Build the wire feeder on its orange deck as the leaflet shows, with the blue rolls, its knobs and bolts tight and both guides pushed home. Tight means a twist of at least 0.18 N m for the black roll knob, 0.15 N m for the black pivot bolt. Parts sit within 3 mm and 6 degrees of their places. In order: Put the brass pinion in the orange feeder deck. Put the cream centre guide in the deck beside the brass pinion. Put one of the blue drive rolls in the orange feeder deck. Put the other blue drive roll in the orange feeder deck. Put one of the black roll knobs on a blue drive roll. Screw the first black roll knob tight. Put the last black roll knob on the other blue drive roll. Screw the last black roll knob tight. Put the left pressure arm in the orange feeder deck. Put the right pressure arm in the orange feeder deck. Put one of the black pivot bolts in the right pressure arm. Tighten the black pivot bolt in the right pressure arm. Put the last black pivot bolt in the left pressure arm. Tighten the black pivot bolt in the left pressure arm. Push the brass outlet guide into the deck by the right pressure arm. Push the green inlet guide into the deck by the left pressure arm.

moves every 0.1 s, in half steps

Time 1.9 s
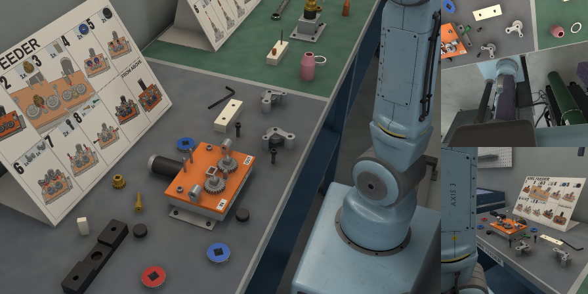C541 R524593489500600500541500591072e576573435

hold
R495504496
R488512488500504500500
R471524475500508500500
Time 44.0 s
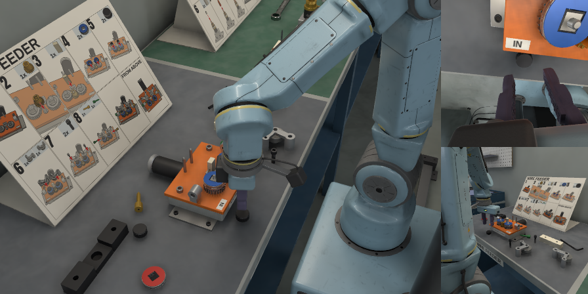C541 R508664396500600500508500600034e574573424

R500536500
R501544498
R500538500
R499528502
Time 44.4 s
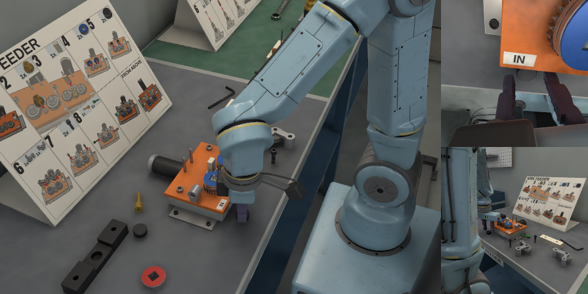C541 R508672396500600500508500600034e567574428

R499516502
R499508502500500500481
R501504503
hold
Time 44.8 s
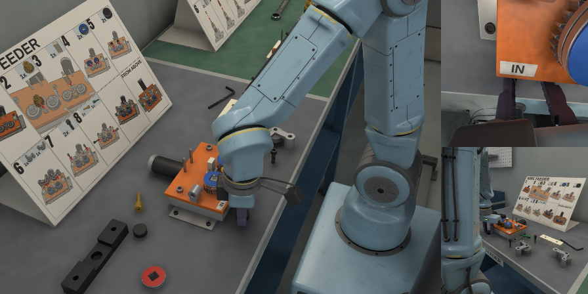C541 R508674396500600500508500600025e565574429

hold
hold
R500490500
R500476500
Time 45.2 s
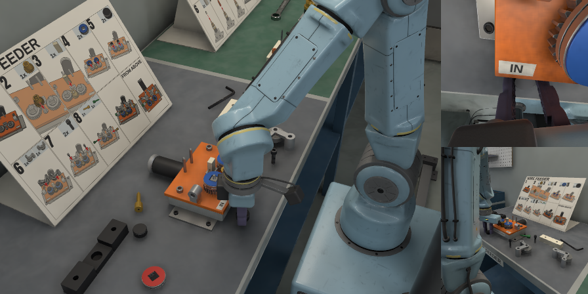C541 R508674397500600500508500600024e566574428

R500456500
R500438500500496500500
R494432508500478500500
R484438517500454500500
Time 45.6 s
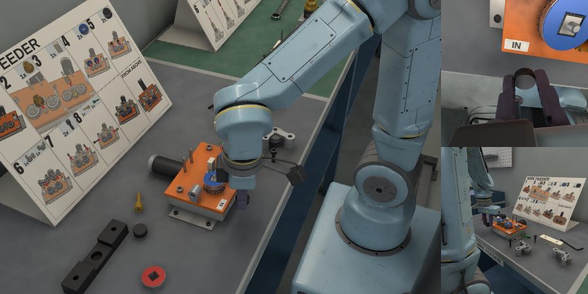C541 R508662397500600500501500600024e575573424

R478448528500434500500
R474464532500424500500
R471474533500418500500
R474486530500424500500
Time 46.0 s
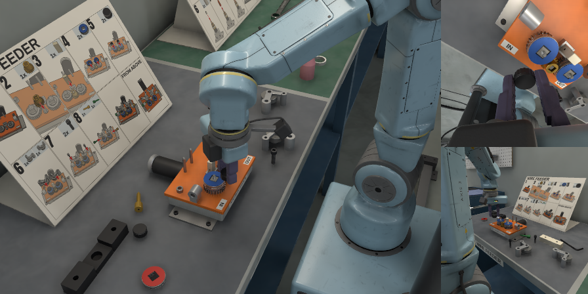C541 R502653404500600499450501586024e576573424

R478494526502432501500
R483502519502450501500
R489508515500468500500
R494510508500482500500
